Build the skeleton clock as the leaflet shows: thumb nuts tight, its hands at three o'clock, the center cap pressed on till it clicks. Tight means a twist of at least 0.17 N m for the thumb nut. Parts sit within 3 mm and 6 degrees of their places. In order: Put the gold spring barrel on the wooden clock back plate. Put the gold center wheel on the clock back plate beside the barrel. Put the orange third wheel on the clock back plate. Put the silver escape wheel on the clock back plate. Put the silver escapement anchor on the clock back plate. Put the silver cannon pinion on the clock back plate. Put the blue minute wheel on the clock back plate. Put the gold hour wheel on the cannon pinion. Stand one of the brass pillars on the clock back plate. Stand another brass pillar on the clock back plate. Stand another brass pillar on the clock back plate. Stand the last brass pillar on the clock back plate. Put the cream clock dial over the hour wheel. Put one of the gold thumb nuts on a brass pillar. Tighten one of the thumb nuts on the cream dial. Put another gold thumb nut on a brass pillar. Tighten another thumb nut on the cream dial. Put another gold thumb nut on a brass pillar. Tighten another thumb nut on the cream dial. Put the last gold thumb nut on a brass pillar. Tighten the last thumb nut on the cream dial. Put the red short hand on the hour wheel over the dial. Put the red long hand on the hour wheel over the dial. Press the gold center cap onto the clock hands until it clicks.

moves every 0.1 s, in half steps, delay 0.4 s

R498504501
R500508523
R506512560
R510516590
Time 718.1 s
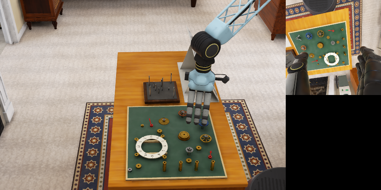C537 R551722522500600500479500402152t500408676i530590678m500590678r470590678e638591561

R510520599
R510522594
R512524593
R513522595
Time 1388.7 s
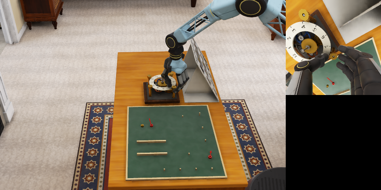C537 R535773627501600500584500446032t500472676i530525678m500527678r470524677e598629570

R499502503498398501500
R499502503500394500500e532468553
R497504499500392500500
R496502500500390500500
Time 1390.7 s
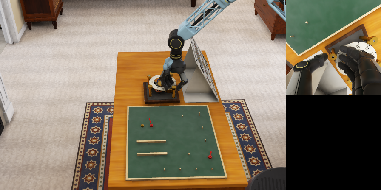C537 R536773628500600500407500536033t500471676i530526678m500527678r470527678e616625614

R498504501498394501500
R497502499497394499500
R496504500500416500500
R497504502500456500500
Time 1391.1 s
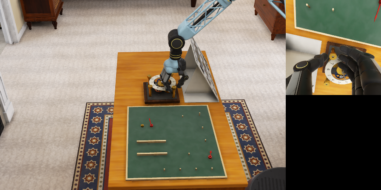C537 R536773628500600500407500463033t500471676i530526678m500527678r470527678e621629624

hold
hold
Rt500504500i500497500m500497500r500497500
Rt500505500i500496500m500496500r500495500
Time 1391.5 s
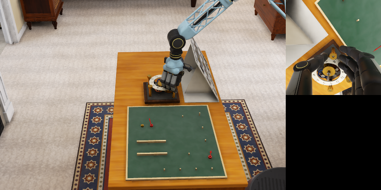C537 R536773628500600500442500419033t500471676i530526678m500527678r470527678e623632631

Rt500505500m500496500
Rt500505500i500496500m500496500r500495500
Ri500496500m500496500
Rt500502499i500501500m500499500r500499500
R497504499t500504498i500500499r500499499
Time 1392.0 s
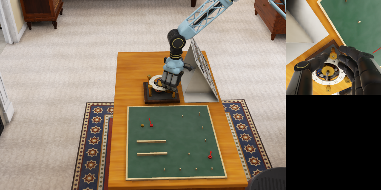C537 R536773628500600499441500419027t500474676i530524678m500525678r470524678e623632631

Rt500507497i500499499m500498499r500498499
R497504499500522500500
R497504499500560500500t500507498i500498500m500497499
R497504499500592500500r500499500e493468462
R496504498500606500500e490468457
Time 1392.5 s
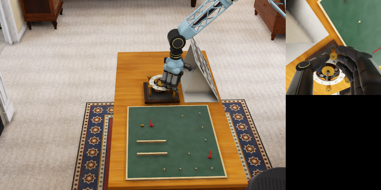C537 R536773628500600499441500419021t500478675i530521677m500522678r470520677e623632631

R495502499500608500500i500499500r500499500
R495502499500608500500m500496499
R495504499500608500500r500499500
R495504499500610500500t500507498
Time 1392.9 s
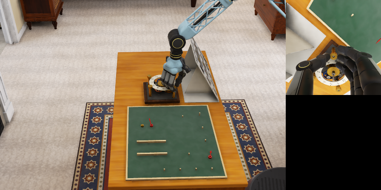C537 R536773628500600499412500452021t500478675i530519677m500522678r470519677e621629625

R495504499500612500500
R495504499500612500500e488478449
R493504500502612499500e489480451
R494504501502614499500e487480447
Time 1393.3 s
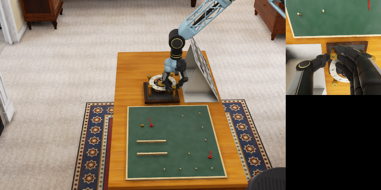C537 R537773628500600499406500533020t500478675i530519677m500522678r470518677e617625615

R494504501500614500500
R494504501500614500500
R495504503500612500500i500499500m500495499
R497504502502612499500
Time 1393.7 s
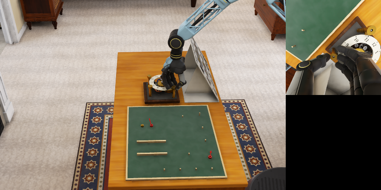C537 R537773627500600500456500590020t500479675i530519677m500522678r470517677e613624605

R497504502502612499500r500499500
R498504504502614499500
R498504504502612499500e490494448
R498504504502612499500e491494450
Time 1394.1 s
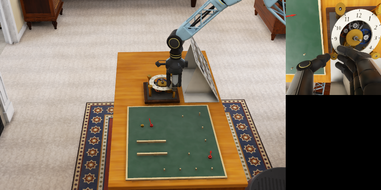C537 R536773627500600499522501598020t500479675i530518677m500523678r470517677e608623595

R498504504502612499500t500505499r500501500
R499504503500612500500t500504499
R498504501500610500500i500501500m500496499
R499504503501608497500
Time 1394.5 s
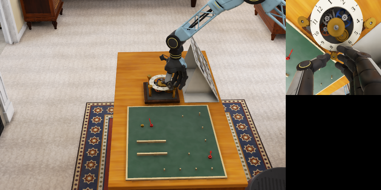C537 R536773627500600500584500554020t500479675i530518677m500523678r470517677e604624585

R498506501501598497500t500503499
R498506501502562499500i500501501
hold
hold
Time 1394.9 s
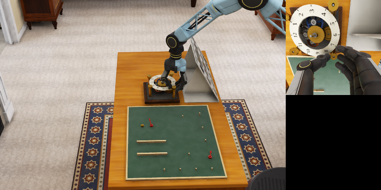C537 R535773627500600500598500479020t500479676i530518677m500523678r470517677e600627574

hold
Rt500501500m500498500
Rt500499500m500501500
Ri500501500r500501500
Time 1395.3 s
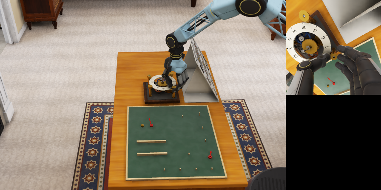C537 R535773627500600500584500445020t500479676i530519678m500523678r470518677e598628570

Rt500499500m500501500
Rt500499500i500502500m500501500r500502500
Rt500498500i500503500m500502500r500503500
R497502499t500494500i500506500m500505500r500506500
Rt500493500m500504500r500506501
Rt500495500m500501500r500505501
R498504501t500498500i500502500r500503501
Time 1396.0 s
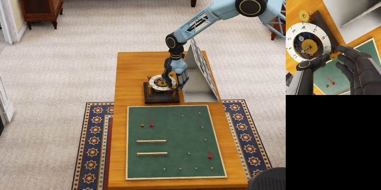C537 R536773628500600501584500446024t500477676i530521678m500524678r470519677e598629570

Rr500502500
hold
R497504499500482500500r500501500e507490491
R497504499500452500500e510486501
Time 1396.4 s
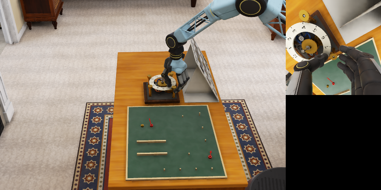C537 R536773627500600501584500446033t500471676i530526678m500527678r470526678e598628570

R497504499499430498500
R497502502498416501500
R497502502498404501500
R498502501500396500500
R497502499500392500500
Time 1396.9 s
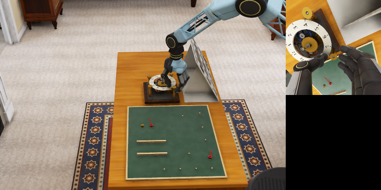C537 R536773627500600501593500464033t500471676i530527678m500527678r470526678e599628571

R497504499500390500500
R498504501498388501500
R498504501498388501500
R497504502500390500500
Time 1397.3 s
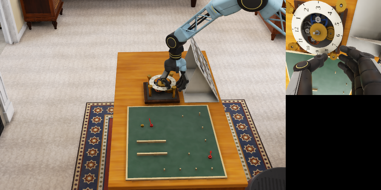C537 R536773627500600501595500530033t500471676i530527678m500527678r470527678e602625580

R497504502500390500500e533484555
R497504499500388500500
R499504503497388499500
R498504501497390499500
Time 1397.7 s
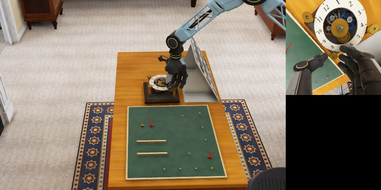C537 R536773627500600500538500593033t500471676i530527678m500527678r470527678e606623590

R497504499498390501500
R497504499500390500500
R498504501500390500500
R496504500500388500500
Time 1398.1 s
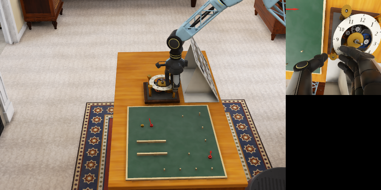C537 R536773627500600500462500593033t500471676i530527678m500527678r470527678e611623601

R497502502498390501500e536498556
R498502501499392498500e534502557
R499504503499394498500e534502552
R498506501500394500500e531504547
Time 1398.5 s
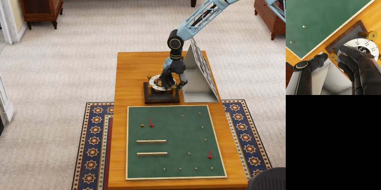C537 R536773627500600500413500549033t500471676i530527678m500527678r470527678e614624610

R498504501498394501500
R498504501498394501500
R498506501500410500500
R498504501500448500500
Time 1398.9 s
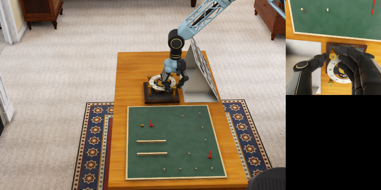C537 R536773628500600500403500475033t500471676i530527678m500527678r470527678e619627621

R497502499
hold
Rt500503500i500498500m500496500r500498500
Rt500505500i500495500m500494500r500495500
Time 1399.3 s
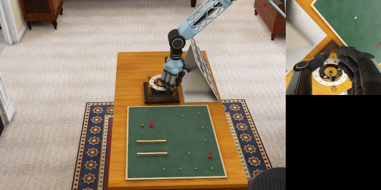C537 R536773628500600500440500420033t500471676i530527678m500527678r470527678e622631628

Rt500505500m500494500
Rt500505500i500495500m500496500r500495500
Rt500502499i500499500m500498499r500499500
Rt500505498i500499499m500497498r500499499
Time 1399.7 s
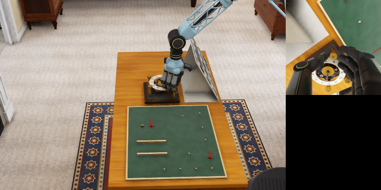C537 R536773628500600499441500419028t500473676i530525678m500524678r470525678e622631629

Rt500508497i500497499m500495498r500497499
Rt500510497i500496499m500493498r500496499
R497502499500512500500t500509497
R497502499500546500500t500510497i500497499m500492498r500497499
R495502499499576498500m500491497
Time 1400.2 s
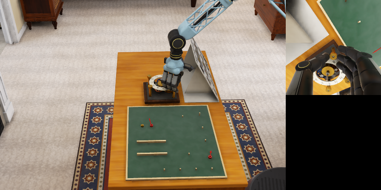C537 R536773628500600499441500419021t500477675i530521677m500521678r470520677e622631629

R495502499499590498500m500491498
R496502500502592499500t500508497
R497502499502594499500m500492498e493470457
R497502499500594500500t500507498i500500501
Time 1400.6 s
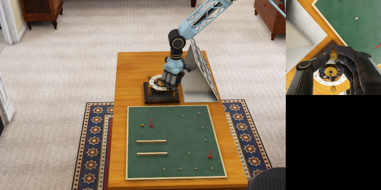C537 R536773628500600499422500438020t500479675i530517676m500522678r470517676e621629625

R496502500500594500500i500501501m500493498r500500501
R496502500500592500500r500501501
R496504498502592499500t500506498
R497504499500592500500t500505498i500501500m500494498r500501500
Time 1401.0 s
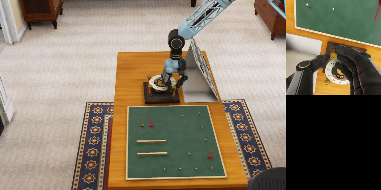C537 R537773628500600499400500505020t500478675i530517677m500521679r470516676e617626617

R496504500500592500500i500502500m500495498
R496502500500592500500t500504498r500502500
R496502500502592499500r500501500
R496502500502592499500t500506498i500499500m500494498e493484457
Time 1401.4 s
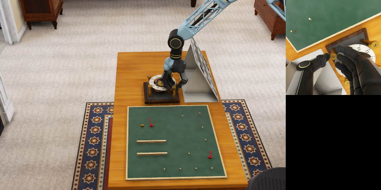C537 R537773627500600499418500557020t500478676i530517677m500521679r470517677e614624608

R496504500502592499500t500508498i500498500m500493498r500498500
R497504502500592500500t500509497i500497499m500492497r500497499
R497504502500592500500
R497504502500592500500t500507498i500499500m500491498r500499500
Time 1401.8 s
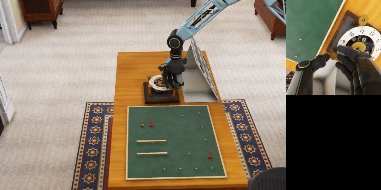C537 R537773627500600500469500595020t500478675i530519677m500521678r470518677e610623600

R497506502502592499500t500506498
R497506502502578499500i500501501
R498506501502544499500t500504499m500493498r500501500
Rt500503499i500501500m500493498
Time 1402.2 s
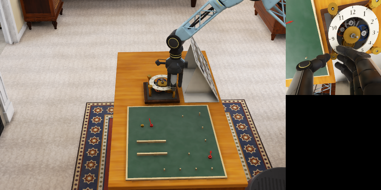C537 R536773627500600499539501592019t500479675i530516677m500522679r470516677e607623592

Rt500502500i500502500m500494498r500502501
Rt500502500
R498504501500500500500m500493498
Rm500494498r500501500
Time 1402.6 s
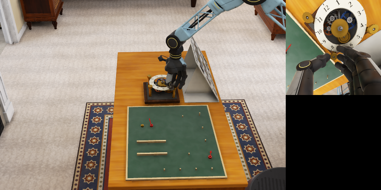C537 R536773627500600500563500577020t500479675i530518677m500521679r470517677e605624587

Rt500502499m500495498
hold
Rm500494498
hold
Rt500504499i500499500m500493498r500499500
Rt500505499
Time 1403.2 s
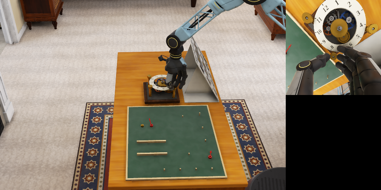C537 R536773627500600500563500577019t500478675i530518677m500521678r470518677e605624587

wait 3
Rt500503499m500494498
Rt500502499i500501500r500501500
hold
Rt500502500
hold
R497506502500508500500t500504499i500499500m500493498r500499500
R497506499500522500500
R497504499499534498500
R497504499499540498500t500503499m500494498
R497506499502534499500i500501500r500501500
R497506499t500502499m500495498
Rt500501500
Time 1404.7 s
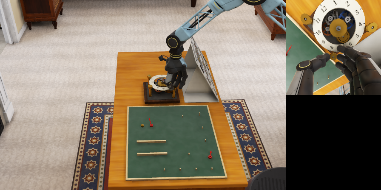C537 R536773627499600500570500571019t500478676i530518677m500521678r470518677e604624585

hold
Rt500503499m500493498
Rt500504499i500499500r500499500
hold
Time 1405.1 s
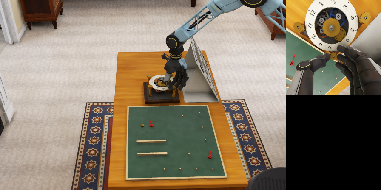C537 R536773627500600501582500557020t500478675i530519677m500522678r470518678e603625582

hold
Rt500503499
hold
Rt500502499i500501500m500494498r500501500
hold
Rt500502500m500494499
Rt500503499m500493498
Rt500504499i500499500m500492498r500499500
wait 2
Rt500503499m500494498
hold
Rt500502500i500501500r500501500
Rm500493498
Rt500508498i500498500m500490497r500498499
Rt500514495i500494498m500487496r500494498
Rt500516493i500493497m500486495r500493497
Rt500515494i500495498m500485495r500495498
Rt500513496i500498500r500498500
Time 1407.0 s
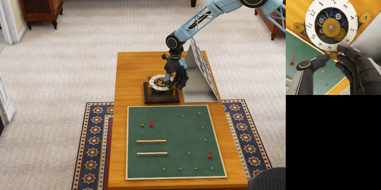C537 R536773627500600501582500557019t500479676i530518677m500521678r470518677e603625582

Rt500512496
Rt500511496
Rt500510496i500501500m500487496r500501500
Rt500508497m500488496
R498504501500506500500t500507498i500502501m500488497r500502501
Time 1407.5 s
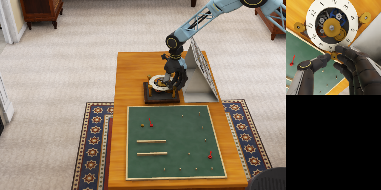C537 R536773627500600501582500557018t500481675i530512675m500522679r470512676e603625582

R498504501500518500500i500502501m500487496
R498504501499532498500
R498504501499538498500t500507497r500501500
R498504501500534500500i500501500m500488496
R498504501500520500500t500506497m500489496r500501500e509486495
R498504501500508500500t500506498m500488496e512486500
Rt500508497e510486501
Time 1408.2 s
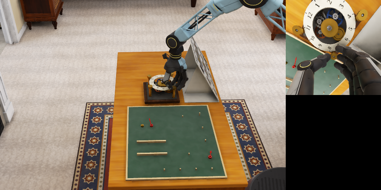C537 R536773627500600500589500545018t500480676i530514676m500522679r470513676e602625580

Rt500510497i500499500m500487496r500499500
hold
hold
Ri500499500m500486496
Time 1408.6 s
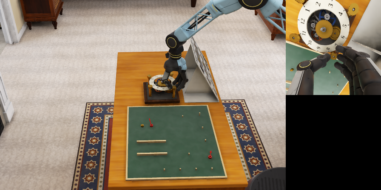C537 R536773627500600500594500533019t500479675i530515676m500521679r470514676e602625580

hold
Rt500508497m500487496
Rt500507498i500501500m500489496r500501500
Rt500506498
hold
Rt500506498i500501500m500488496
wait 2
R498506501500516500500t500507498
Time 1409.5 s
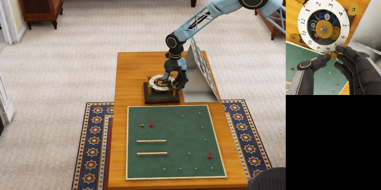C537 R536772627500600500594500534018t500480676i530515676m500521679r470514676e602625580

R498506501500532500500
R498506501500540500500
R498506501499536498500m500488496
R498506501499524498500
hold
R497504499502504499500
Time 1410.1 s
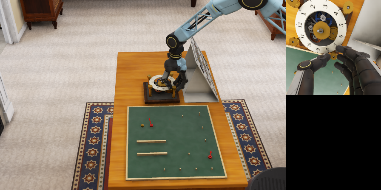C537 R536773627500600500598500518019t500479676i530515676m500521679r470514676e601626578

hold
hold
hold
R498506501
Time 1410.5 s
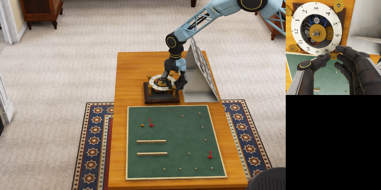C537 R536772627500600500600500507019t500479676i530515676m500521679r470514676e601626576

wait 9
R497506499500506500500
R497506499500512500500
R498506501500516500500
R498506501499516498500
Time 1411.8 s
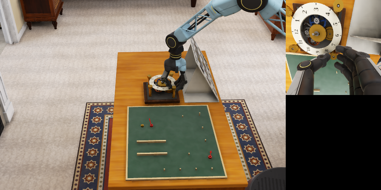C537 R536772627500600500600500507019t500479676i530515676m500521679r470514676e601626576

R498506501499516498500
R497506499500516500500
R498506501500512500500
hold
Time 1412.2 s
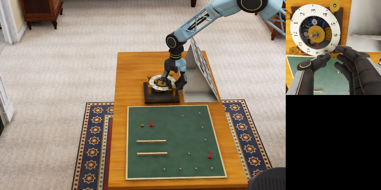C537 R536772627500600500600500498019t500479676i530515676m500521679r470514676e600627575

hold
hold
hold
hold
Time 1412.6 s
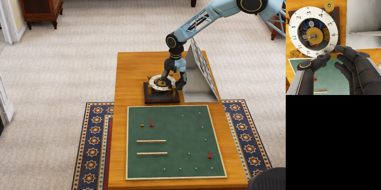C537 R536772627500600500600500491019t500479676i530515676m500521679r470514676e600627574

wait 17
Rt500506498
Rt500503499m500494498
Rt500499500m500500501
Ri500501500m500501500r500501500
hold
Rt500499500i500502500m500501499r500502500
Rt500498500i500503500m500501500r500503500
Rt500494500i500506501m500505500r500506501
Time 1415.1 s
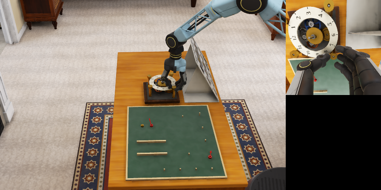C537 R536773627500600500600500491022t500478676i530515676m500523680r470515676e600627574

Rt500492499i500508501m500505499r500509501
Rt500494499i500508501m500503499r500508501
Rt500498500r500506501
Ri500503501
hold
